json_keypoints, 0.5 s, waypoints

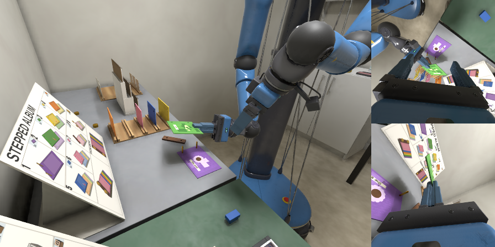R 350 -395 112, 39 -91 14, -26 4 96, 2. L 451 -250 216, -27 -33 -91, 87 -49 -8, 94. Base. Camera 917 -334 458, -85 -15 -50, -18 98 2
{"right": {"points": [302.3, -286.5, 95.1, 352.3, -395.9, 101.9, 346.7, -395.0, 122.8]}, "left": {"points": [483.2, -210.6, 324.7, 500.6, -278.0, 211.5, 401.8, -221.9, 220.4]}, "base": [0.0, 0.0, 0.000]}

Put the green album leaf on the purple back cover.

{"right": {"points": [284.5, -252.7, 47.1, 360.5, -345.6, 36.6, 360.4, -345.8, 56.8]}, "left": {"points": [483.4, -210.7, 324.6, 500.8, -278.1, 211.4, 401.9, -222.0, 220.3]}}
